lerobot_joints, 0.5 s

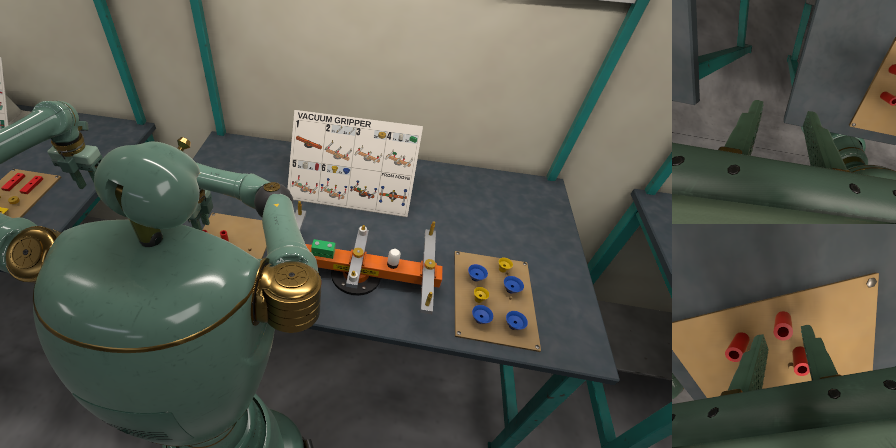R joints 87 -17 -94 58 -129 101 136, 448 145 72, 0 0 -100, 100 -2 0, 37. L joints 128 79 -109 115 142 -121 76, 390 402 242, 0 0 -100, -1 -100 0, 45. Torso joints 338. Base. Camera -360 -377 1019, 69 10 -72, 17 -99 3
{"right_j1.pos": 87.0, "right_j2.pos": -16.7, "right_j3.pos": -94.4, "right_j4.pos": 58.3, "right_j5.pos": -128.6, "right_j6.pos": 100.9, "right_j7.pos": 135.8, "right_grip.pos": 34, "left_j1.pos": 128.2, "left_j2.pos": 79.2, "left_j3.pos": -109.1, "left_j4.pos": 114.7, "left_j5.pos": 141.8, "left_j6.pos": -121.4, "left_j7.pos": 76.2, "left_grip.pos": 41, "t1.pos": 338.5, "forward.pos": 0.0, "left.pos": 0.0, "turn_left.pos": 0.0}

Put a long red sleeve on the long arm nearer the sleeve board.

{"right_j1.pos": 83.6, "right_j2.pos": -17.5, "right_j3.pos": -95.8, "right_j4.pos": 55.6, "right_j5.pos": -129.5, "right_j6.pos": 97.9, "right_j7.pos": 135.4, "right_grip.pos": 34, "left_j1.pos": 128.2, "left_j2.pos": 79.2, "left_j3.pos": -109.1, "left_j4.pos": 114.7, "left_j5.pos": 141.8, "left_j6.pos": -121.4, "left_j7.pos": 76.2, "left_grip.pos": 41, "t1.pos": 338.4, "forward.pos": -0.1, "left.pos": 0.0, "turn_left.pos": 0.0}
